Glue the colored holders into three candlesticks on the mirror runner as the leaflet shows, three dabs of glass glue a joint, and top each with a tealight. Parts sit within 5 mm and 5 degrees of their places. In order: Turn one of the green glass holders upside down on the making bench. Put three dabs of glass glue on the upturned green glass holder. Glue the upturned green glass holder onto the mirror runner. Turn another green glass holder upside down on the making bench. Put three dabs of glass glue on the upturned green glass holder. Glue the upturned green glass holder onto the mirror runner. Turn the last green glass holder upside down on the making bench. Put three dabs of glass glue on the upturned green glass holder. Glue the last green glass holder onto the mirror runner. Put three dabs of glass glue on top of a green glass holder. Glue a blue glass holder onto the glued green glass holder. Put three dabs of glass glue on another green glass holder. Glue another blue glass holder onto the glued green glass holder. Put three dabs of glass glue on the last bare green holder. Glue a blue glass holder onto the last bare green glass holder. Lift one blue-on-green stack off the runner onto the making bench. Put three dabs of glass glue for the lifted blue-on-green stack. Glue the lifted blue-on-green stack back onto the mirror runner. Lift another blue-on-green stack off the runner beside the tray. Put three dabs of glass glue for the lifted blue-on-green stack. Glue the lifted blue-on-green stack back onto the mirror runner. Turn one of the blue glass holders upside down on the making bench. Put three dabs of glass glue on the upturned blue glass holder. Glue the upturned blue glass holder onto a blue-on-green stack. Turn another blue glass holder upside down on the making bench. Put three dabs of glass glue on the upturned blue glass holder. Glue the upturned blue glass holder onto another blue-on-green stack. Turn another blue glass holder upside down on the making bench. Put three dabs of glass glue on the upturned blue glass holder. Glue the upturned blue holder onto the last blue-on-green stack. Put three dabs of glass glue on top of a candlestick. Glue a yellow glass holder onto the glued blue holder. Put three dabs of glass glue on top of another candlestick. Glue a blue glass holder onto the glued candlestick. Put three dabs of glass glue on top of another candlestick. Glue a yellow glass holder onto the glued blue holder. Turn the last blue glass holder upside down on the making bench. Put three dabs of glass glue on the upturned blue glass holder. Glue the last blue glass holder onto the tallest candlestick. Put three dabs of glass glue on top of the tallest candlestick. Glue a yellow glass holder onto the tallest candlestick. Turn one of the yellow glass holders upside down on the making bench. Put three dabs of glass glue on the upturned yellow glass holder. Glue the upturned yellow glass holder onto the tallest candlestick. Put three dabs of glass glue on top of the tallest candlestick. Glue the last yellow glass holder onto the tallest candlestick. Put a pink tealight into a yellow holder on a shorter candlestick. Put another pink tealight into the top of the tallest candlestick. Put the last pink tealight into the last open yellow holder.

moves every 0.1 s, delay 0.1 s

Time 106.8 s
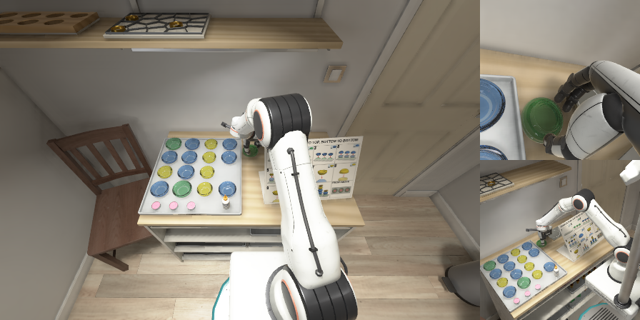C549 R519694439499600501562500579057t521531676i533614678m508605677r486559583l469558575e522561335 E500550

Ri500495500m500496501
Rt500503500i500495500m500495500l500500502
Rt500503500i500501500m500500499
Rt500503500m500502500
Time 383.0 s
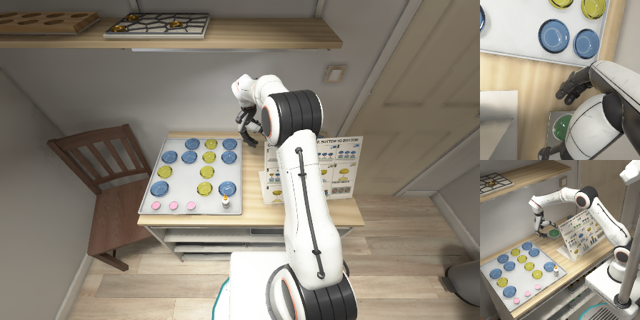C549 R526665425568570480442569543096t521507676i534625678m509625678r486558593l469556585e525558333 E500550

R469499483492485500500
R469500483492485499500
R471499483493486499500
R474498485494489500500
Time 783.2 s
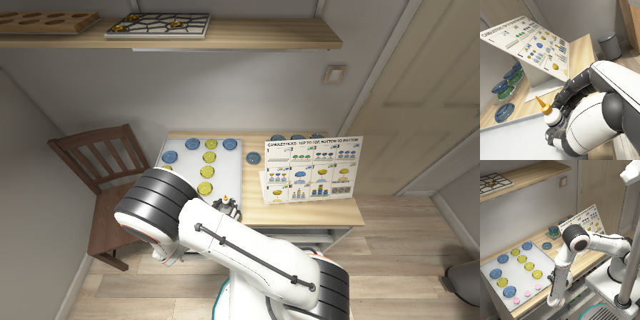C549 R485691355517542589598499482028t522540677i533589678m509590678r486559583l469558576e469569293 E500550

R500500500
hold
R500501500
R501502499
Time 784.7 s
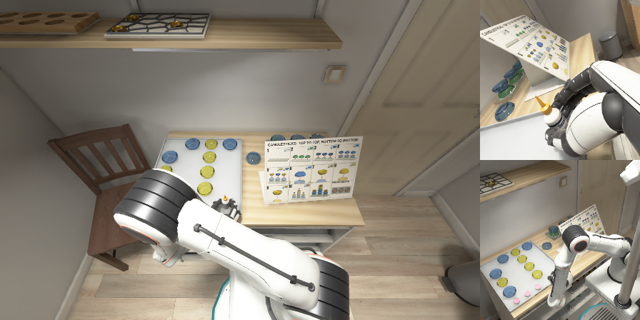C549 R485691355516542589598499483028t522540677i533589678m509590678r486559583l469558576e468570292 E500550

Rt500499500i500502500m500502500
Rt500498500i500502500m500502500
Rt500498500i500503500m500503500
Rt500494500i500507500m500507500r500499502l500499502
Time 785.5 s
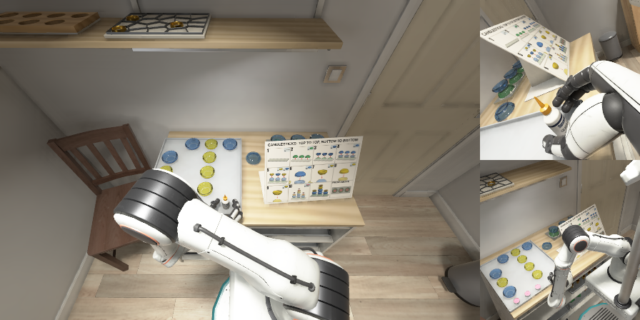C549 R485691355516542589598499483059t522526677i533606678m509607678r486556588l469557579e468570292 E500550

Rr500500503l500500502
Rr500500503
Rl501500502
Rr500501502l501499501
Rr500501502l501499501
Rl500499501
Rl500499501
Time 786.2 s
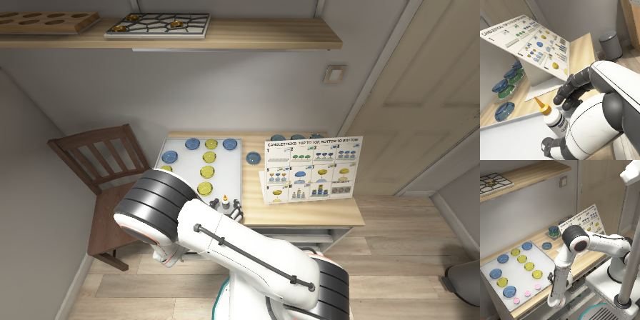C549 R485691355516542589598499483065t522523677i533609678m509610678r486557593l470557583e468570292 E500550

hold
Rl501499501
hold
hold
hold
R501500501
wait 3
R501498497t500497500i500503500m500503500
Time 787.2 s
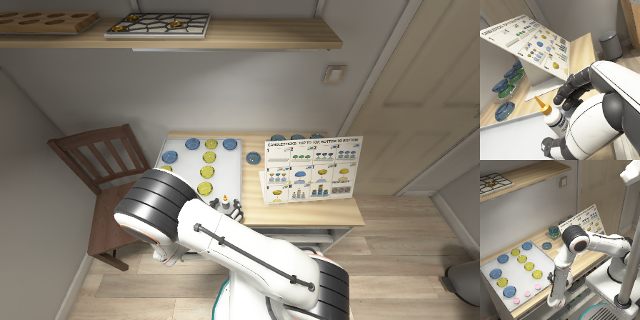C549 R485691355516542589598499483065t522523677i533609678m509610678r486557594l470555585e468570293 E500550

R500495494t500491500i500509500m500509500
R499490488t500486500i500514500m500514500
R497487483t500487500i500513500m500513500
R496484480
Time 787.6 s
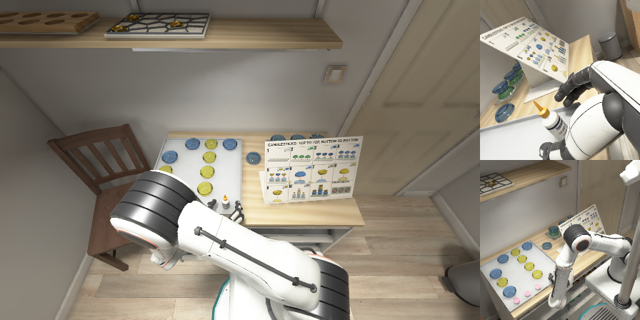C549 R485689351516542589599499483087t521512677i533621678m509621678r486557594l470555585e469568290 E500550

R497483481501502501500
R497484484502505503500
R496486489504508505500
R495488495505511507500
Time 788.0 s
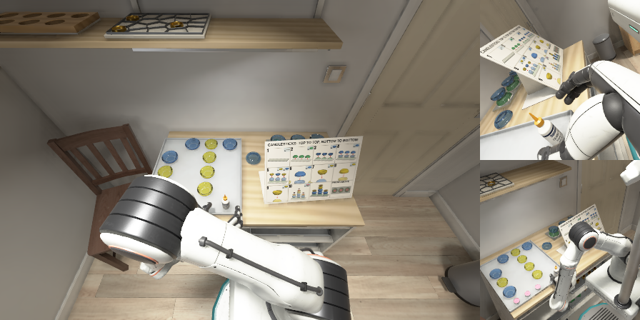C549 R483682344519541589598502478097t521507677i533626678m509626678r486557594l470555585e471563284 E500550

R495489499506513508500
R496490502507514508500
R497490503507514509500
R497490502507513509500
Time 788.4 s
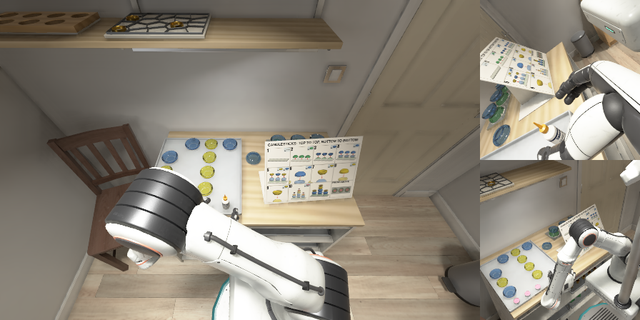C549 R481677343532535588590516460097t521507677i533626678m509626678r486557594l470555585e473561286 E500550

R496490501507513509500
R495490501506514509500
R496490502506514509500
R494489502506514509500
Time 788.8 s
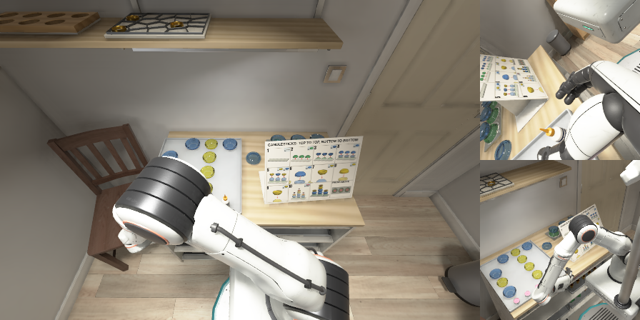C549 R480672344546532583577533445097t521507677i533626678m509626678r486557594l470555585e476559289 E500550

R494489501506514508500
R494490501506513508500
R494490502507513508500
R494489502507514508500
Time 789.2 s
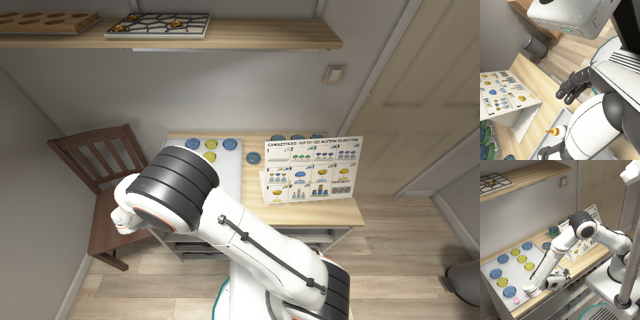C549 R477668344558531575559547434097t521507677i533626678m509626678r486557594l470555585e479557293 E500550

R494488503507514508500
R495488504507513509500
R496488505507513509500
R496488505507513508500
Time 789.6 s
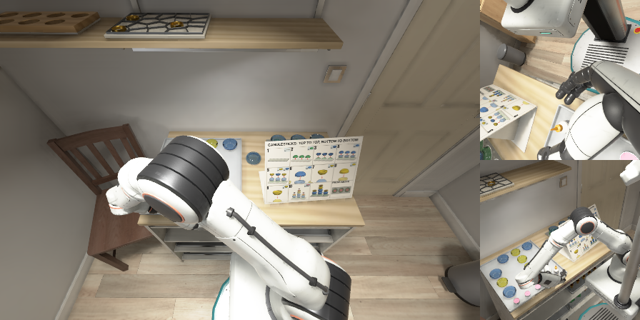C549 R475663345569532565537561430097t521507677i533626678m509626678r486557594l470555585e482555295 E500550

R495488506507513508500
R495488506507513508500
R497489507508513508500
R497488508509513508500
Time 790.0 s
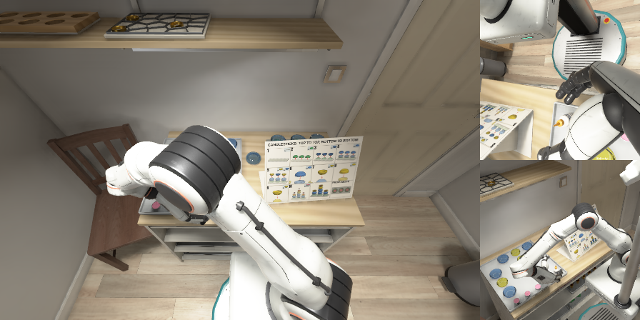C549 R473658347577534553515571432097t521507677i533626678m509626678r486557594l470555585e486552298 E500550

R498489509509513508500
R499489510508513508500
R500488511509513508500
R500488511510512507500
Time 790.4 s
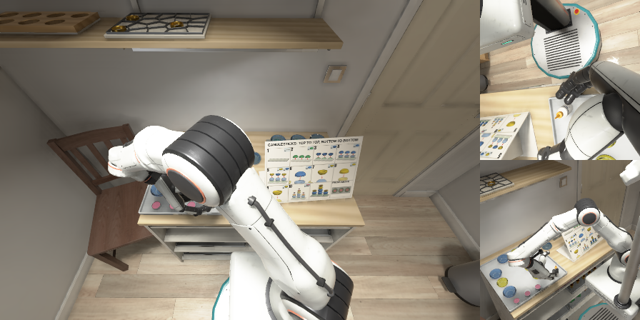C549 R472653350583538541492581441097t521507677i533626678m509626678r486557594l470555585e491549299 E500550

R500489511510512507500
R501490512509512507500
R501491514510512507500
R502492514511512507500
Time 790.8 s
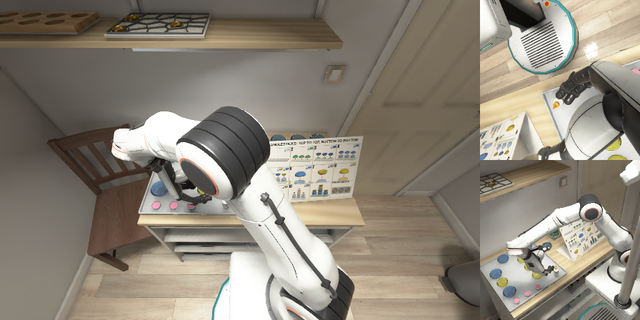C549 R472649355586541531474586457097t521507677i533626678m509626678r486557594l470555585e496546300 E500550

R503492514511511507500
R505491515511511507500
R505491516511511507500
R505492516511511507500
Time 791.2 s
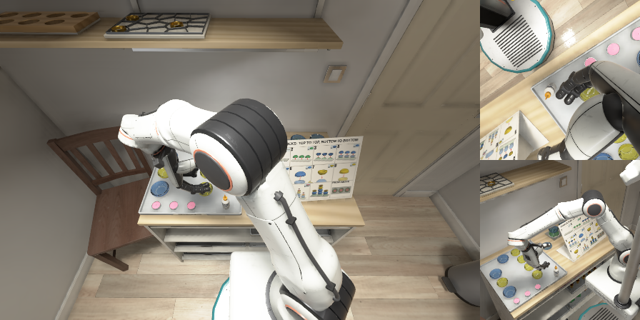C549 R473646362586545522459589478097t521507677i533626678m509626678r486557594l470555585e501543300 E500550

R505493516511511508500
R506495515511510508500
R507496515512510507500
R508495516512511507500
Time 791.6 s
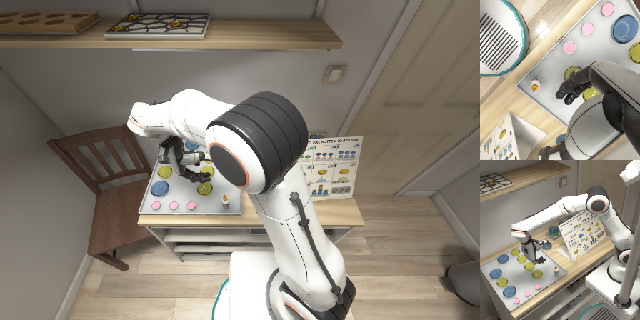C549 R475644369584552515447585501097t521507677i533626678m509626678r486557594l470555585e506540299 E500550

R507495515511510507500
R507496514510509506500
R506496511509507505500
R505497507506505504500
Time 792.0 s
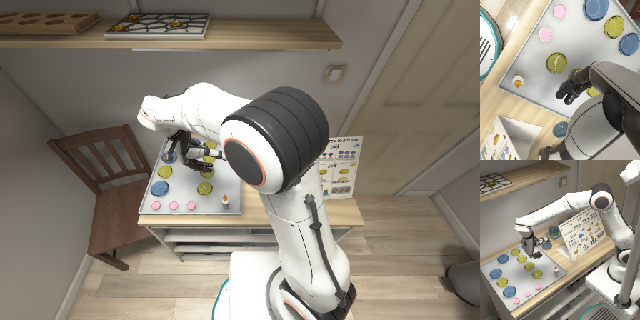C549 R477643375581558510442578523097t521507677i533626678m509626678r486557594l470555585e511538298 E500550

R503498504504503503500
hold
R501499500
hold
hold
